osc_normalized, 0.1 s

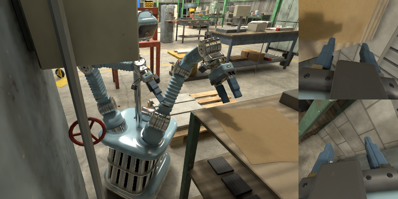R 201 260 942, 52 76 -40, 58 3 81, 67. L 207 558 1006, 45 55 -70, 47 53 71, 55. Camera 860 537 1311, -78 -39 -48, -45 89 -1

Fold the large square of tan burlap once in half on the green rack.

[-0.091, 0.101, -0.021, -0.032, -0.102, 0.133, -0.43, -0.054, 0.060, -0.073, -0.018, 0.002, -0.004, -0.17]
